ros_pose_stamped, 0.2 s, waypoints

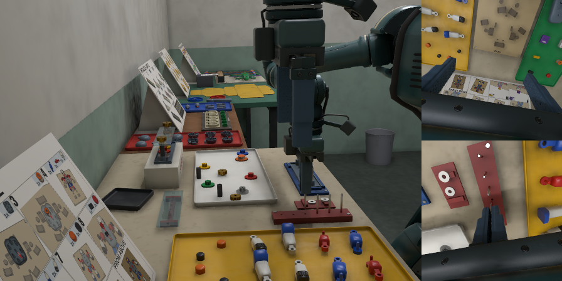R 334 -2 76, 0 0 -100, -3 100 0, 3. L 426 376 305, 0 0 -100, 0 100 0, 110. Base. Camera 514 904 429, 2 -97 -26, -100 -1 -4
right_pose: {position: {x: 0.3341, y: -0.0016, z: 0.0757}, orientation: {x: 0.015, y: -1.000, z: -0.001, w: 0.000}}
right_gripper: {position: 0.0026}
left_pose: {position: {x: 0.4257, y: 0.3755, z: 0.3052}, orientation: {x: 0.000, y: 1.000, z: 0.000, w: 0.000}}
left_gripper: {position: 0.1100}
base: {forward: 0.0000, left: 0.0000, turn_left: 0.000}

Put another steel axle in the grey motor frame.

right_pose: {position: {x: 0.3339, y: -0.0038, z: 0.1087}, orientation: {x: 0.015, y: -1.000, z: 0.000, w: 0.001}}
right_gripper: {position: 0.0000}
base: {forward: -0.0003, left: 0.0000, turn_left: 0.000}
